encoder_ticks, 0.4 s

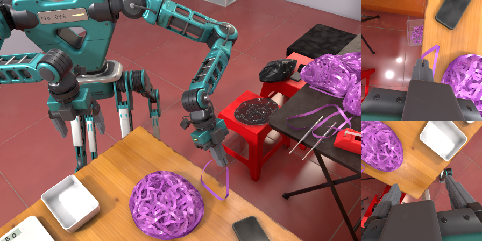R joints 90 -5 -79 69 -94 100 -107, 455 90 278, 0 0 -100, 0 -100 0, 94. L joints 15 65 -25 104 39 -76 68, 455 460 102, 36 30 -88, 65 -76 0, 1. Torso joints 55. Camera 1087 417 901, -71 -7 -70, 0 99 -10
3072,1995,1146,2830,979,3186,831,94,2221,2784,1758,3231,2487,1182,2818,1,55

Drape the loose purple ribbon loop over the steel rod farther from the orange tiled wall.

3071,1994,1146,2830,979,3186,831,94,2097,2944,1813,3178,2615,1340,2798,0,55
